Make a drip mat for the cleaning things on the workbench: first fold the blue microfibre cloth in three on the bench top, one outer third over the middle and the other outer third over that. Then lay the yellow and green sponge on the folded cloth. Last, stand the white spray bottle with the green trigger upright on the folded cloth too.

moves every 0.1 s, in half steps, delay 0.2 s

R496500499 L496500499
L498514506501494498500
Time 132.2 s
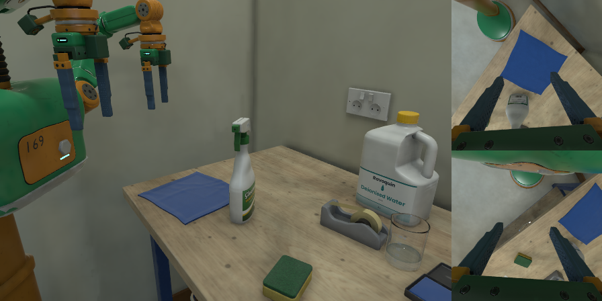C520 R439536385500600501521499598080e418488340 L451546462500600500520500598080e405500477

L499536515501482496500
L499560527501470496500
L499580538502462494500
L499592544500456494500
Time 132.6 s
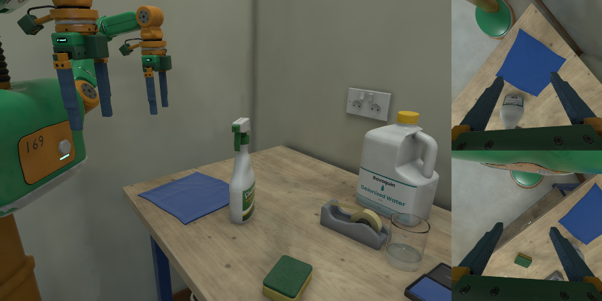C520 R439536385500600501521499598080e418488340 L452553466501600500508499600080e403503479

L498596546501454492500e478518507
L498594546503454492500
L498596546503454492500
L499594544501454492500
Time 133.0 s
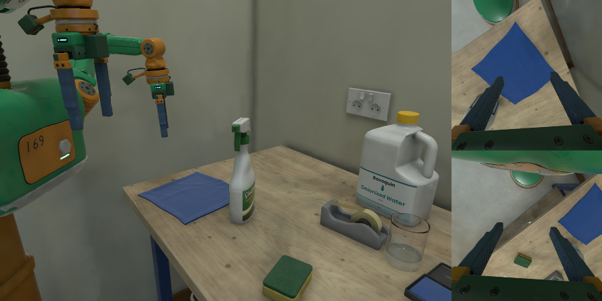C520 R439536386500600501521499598080e418488340 L452574476506600501475501597080e399508482

R499500497 L499600544499452491500
L500598536499454491500
L499592525499456491500
L497578514500466494500
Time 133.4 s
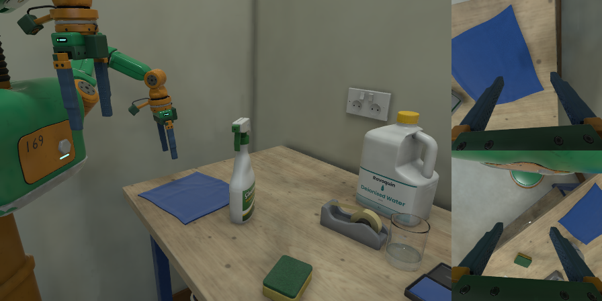C520 R439536385500600501521499598080e418488340 L453595484511599501444505583080e402512484

L496562505501478496500
L496536501501490498500
L498514499501496498500
L498502499
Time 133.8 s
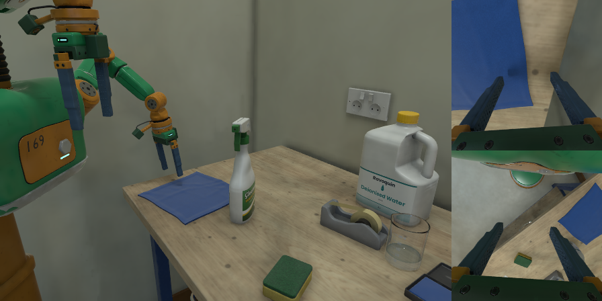C520 R439536385500600501521499598080e418488339 L453609486513599503431507572080e407516487

hold
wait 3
L496498499
hold
hold
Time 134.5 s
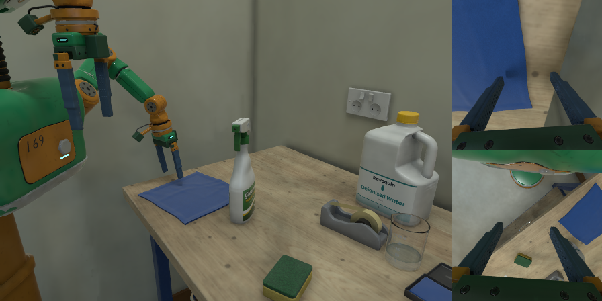C520 R439536385500600501521499598080e418488340 L453609487514599503431507572080e407516487

L499500497500500500460
L499502497500500500460
L499506497500500500460
L499510496500500500480
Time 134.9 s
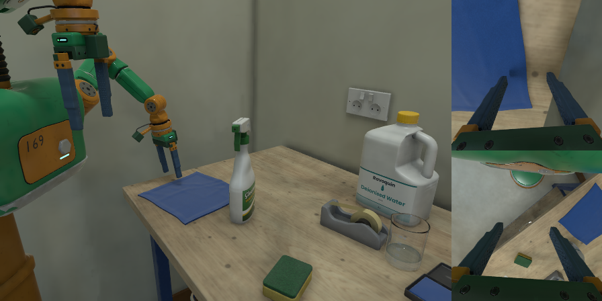C520 R439536385500600501521499598080e418488340 L453609487513599503431507572046e407517487

L500510494
L498510495
L498510495
L499512496
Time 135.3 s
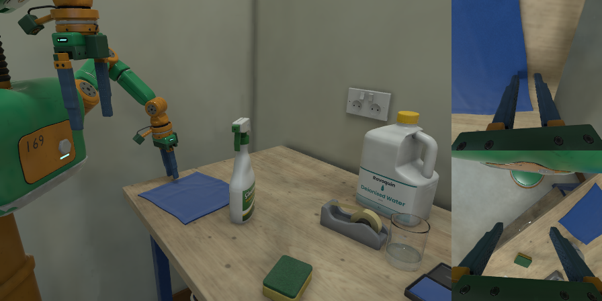C520 R439536385500600501521499598080e418488340 L453611486513599503431507572026e408517487

L499512497
L498510499
L497510497
L497510497
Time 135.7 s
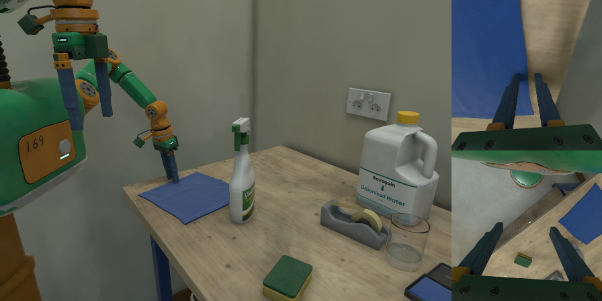C520 R439536385500600501521499598080e418488340 L453614486513599503431507572026e410519488

L496510499
L498512499
L498500499
hold
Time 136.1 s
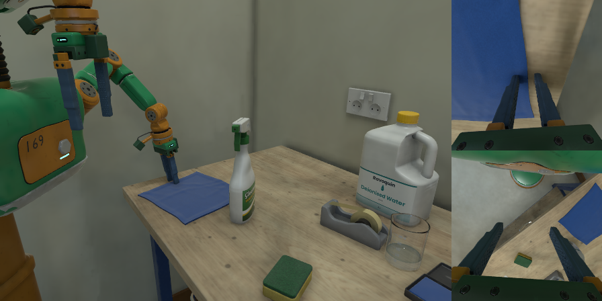C520 R439536385500600501521499598080e418488340 L453615486514599504431507572026e411520488

hold
hold
hold
hold
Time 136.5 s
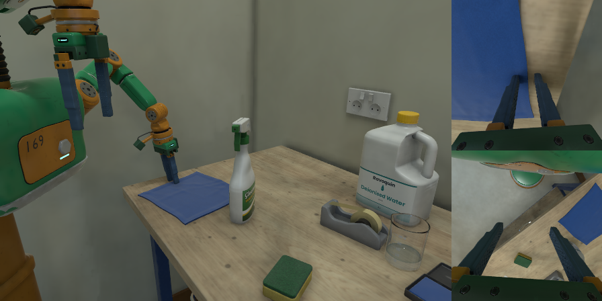C520 R439536385500600501521499598080e418488340 L453615486513599503431507572026e410520488

L499502497
L497506497
hold
hold
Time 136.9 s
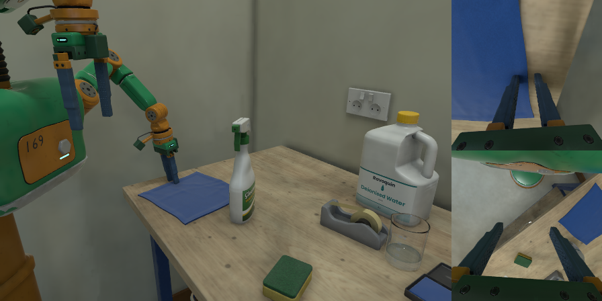C520 R439536385500600501521499598080e418488340 L453615486514599504431507572026e410520488

L496506499500500500474
L496504499
hold
hold
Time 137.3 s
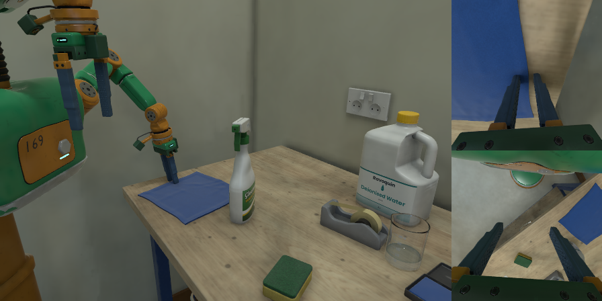C520 R439536385500600501521499598080e418488340 L453615485514599504431507572004e410520488

hold
L499506502
hold
hold
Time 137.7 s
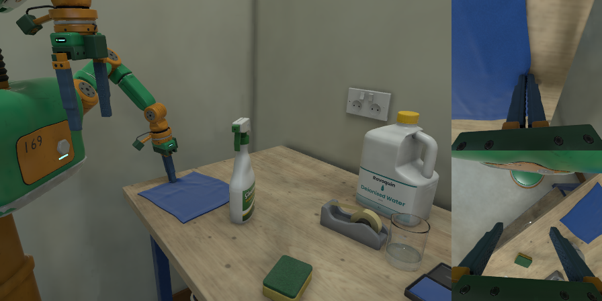C520 R439536385500600501521499598080e418488340 L453615485514599504431507572003e410520488

hold
L504482495503500503500
L509464488505502508500
L516458478512502513500
L522462470519500518500
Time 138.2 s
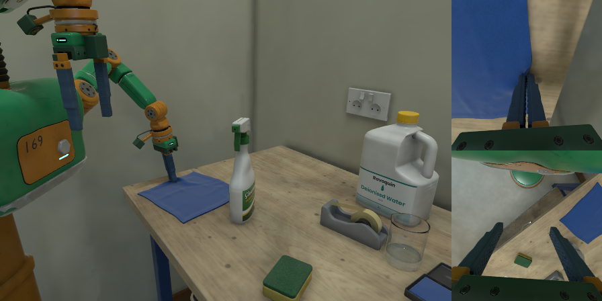C520 R439536386500600501521499598080e418488340 L454611484511599506431504572003e410519487

L528472465524500522500
L533482463524500522500
L536490460524498522500
L537496458522498521500
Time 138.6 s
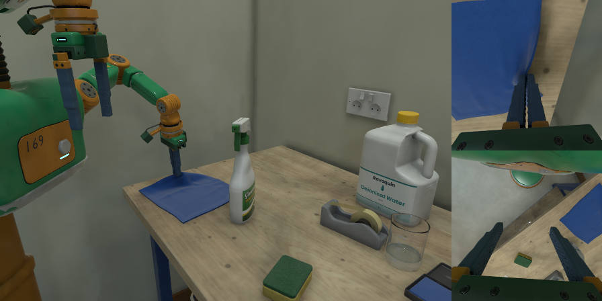C520 R439536385500600501521499598080e418488339 L459605478496598521433482572003e421529489

L538502454520498516500
L539508450515500512500e576572444
L540514449509502505500e564538447
L541518451e553518453
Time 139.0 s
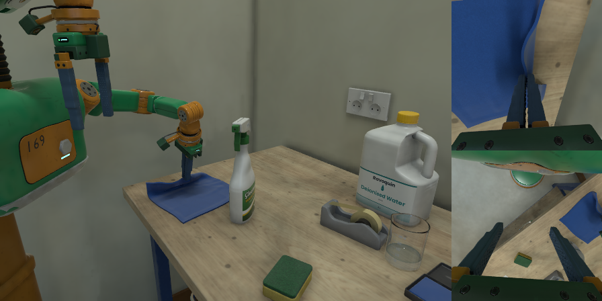C520 R440536386500600501521499598080e418488340 L468605469483593533436464567003e438550480

L534522459e539510463
L526524469e527506472
L515516482e517502483
L505504493501500498500
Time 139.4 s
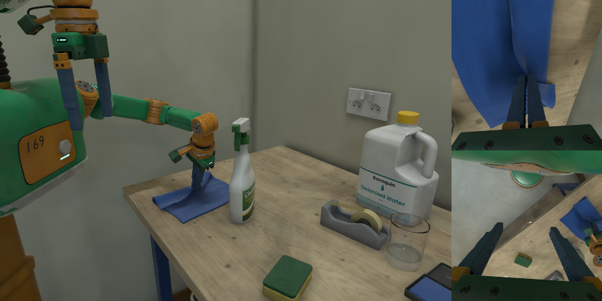C520 R439536385500600501521499598080e418488340 L476610461482592535436462567003e447553472

hold
hold
hold
L498500499
hold
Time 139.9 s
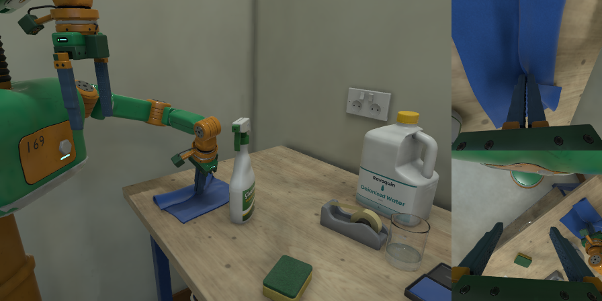C520 R439536385500600501521499598080e418488340 L477611460483592535436462567003e448553471

hold
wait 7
L496498499500500500523
hold
hold
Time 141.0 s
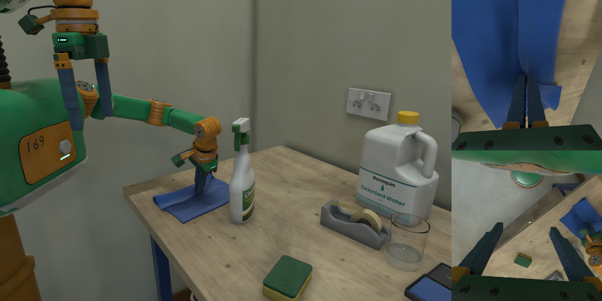C520 R439536385500600501521499598080e418488340 L477611460483592535436462567003e448553471

L499500497
L502498494
L512490485496500494500
L522484470491500488500e510486495
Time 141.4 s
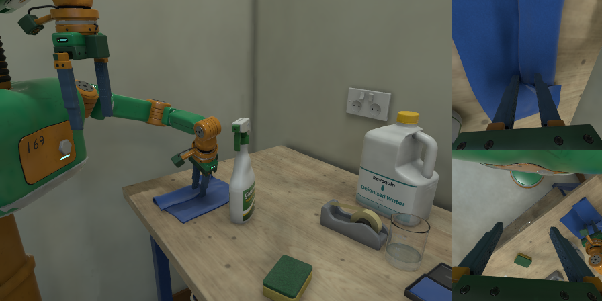C520 R439536385500600501521499598080e418488340 L477611460483592535436462567026e448553471

L529486455485500482500e507486498
L532490446480502478500e503494499
L533500444479502475500e500500500
L530510447481500476500
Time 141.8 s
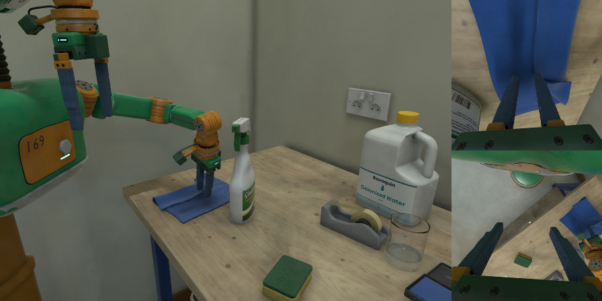C520 R439536385500600501521499598080e418488340 L482608453492596528433474569026e449552470

L523520460485500482500
L517524472490500488500
L509516486
hold
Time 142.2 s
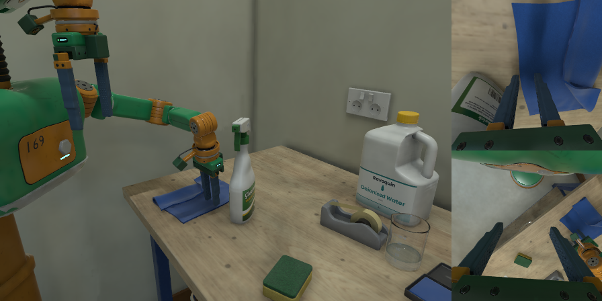C520 R439536385500600501521499598080e418488340 L488611444506598517431492572026e449553470

hold
hold
hold
L483488511498500499475
L469476527496500501500
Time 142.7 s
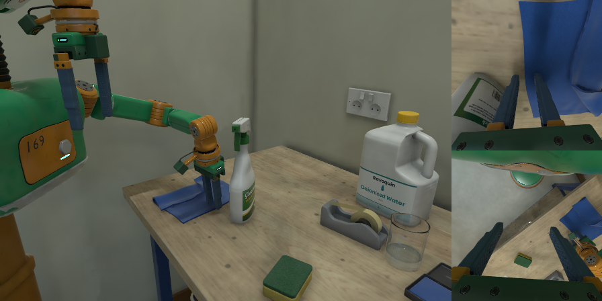C520 R439536385500600501521499598080e418488340 L489612443507598516431494572026e449553469

L452476544493500502500
L441484557493500502500
L434492565492500504500
L432498569492500505500
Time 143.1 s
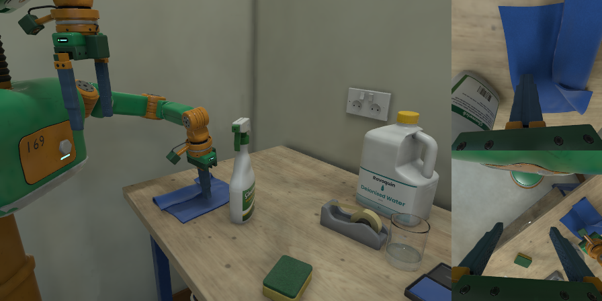C520 R439536385500600501521499598080e418488340 L481608451508599511431497572000e440548480

L438504571494500504500
L449512571494500504500
L476516561
L506516549
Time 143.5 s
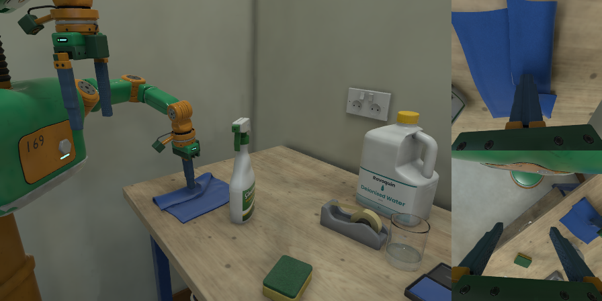C520 R439536385500600501521499598080e418488340 L469609464506600506431500572000e428538487

L526512529
L535504510
L540500502
L538500501
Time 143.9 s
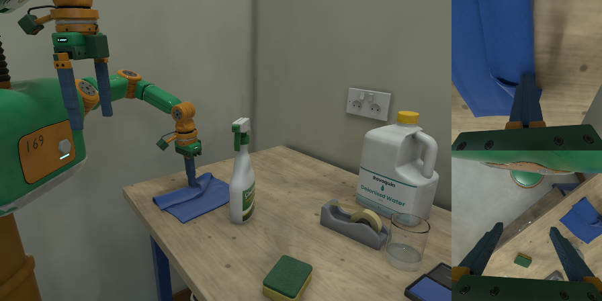C520 R440536385500600501521499598080e418488340 L473612473504600504431500572000e425536488

L538500501
L539500499
L539500497
L540500495
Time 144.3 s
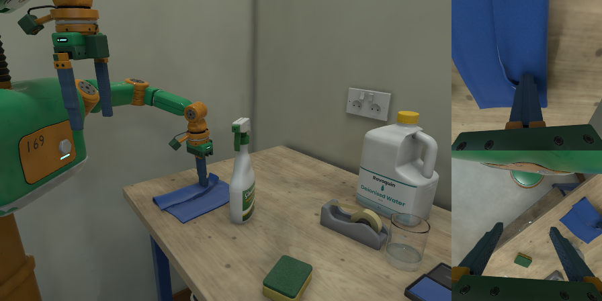C520 R439536385500600501521499598080e418488340 L481612473504600504431500572000e431542485

L540498495
L539496493
L536490490503500499500
L530484488
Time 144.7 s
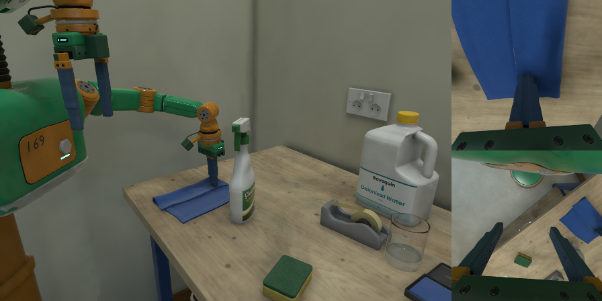C520 R439536385500600501521499598080e418488340 L490612473504600504431500572000e438547481

L522474487
L514470486
L505478491
hold
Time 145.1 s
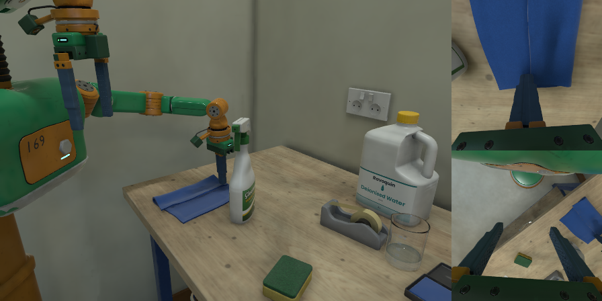C520 R439536385500600501521499598080e418488340 L495608471504600505431499572000e442548478

hold
hold
L485500476503500499526
L474502450505500498500
L464504429508500496500
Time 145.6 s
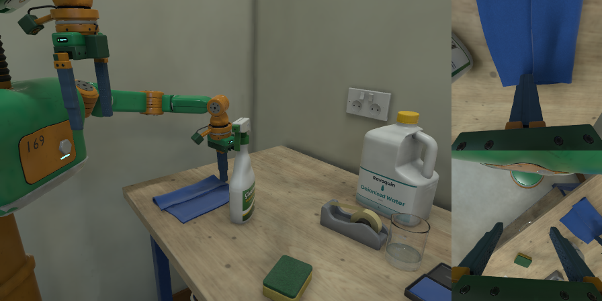C520 R439536385500600501521499598080e418488340 L496607470505600505431500572000e443547477

L460504417508500496500e506506494
L468508412507500498500e523512478
L483514413506500500500
L497522433504500499500
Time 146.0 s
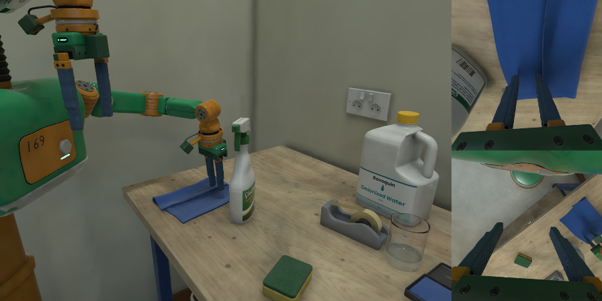C520 R439536385500600501521499598080e418488340 L489608455508599512431496572026e444549476

L505526457
L503516480500500500500
L499506491
hold
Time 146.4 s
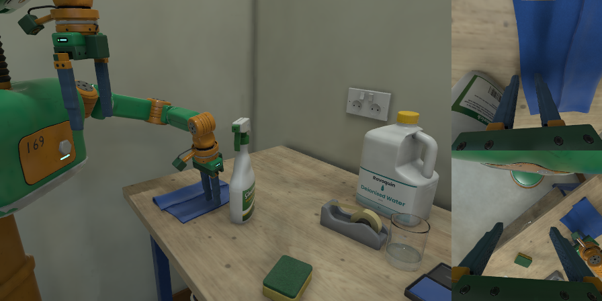C520 R440536385500600501521499598080e418488340 L489612444508598516431494572026e449553470

hold
hold
L499504497
L499508497
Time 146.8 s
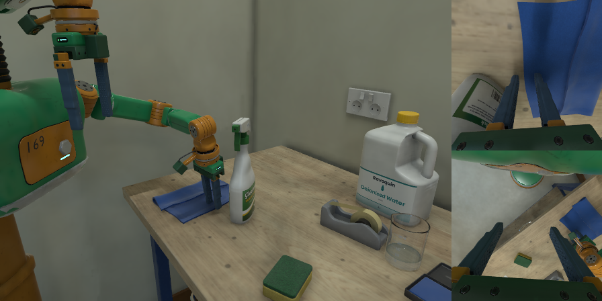C520 R439536385500600501521499598080e418488340 L489613443508598516431494572026e449554470

L499510497
L499510497
L496510499
L496510499
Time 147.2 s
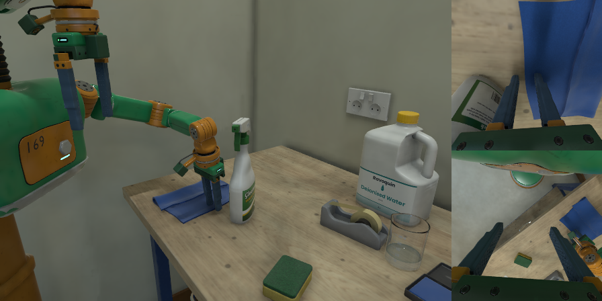C520 R439536385500600501521499598080e418488340 L489614443508598516431494572026e449554469

L498498499
hold
hold
hold
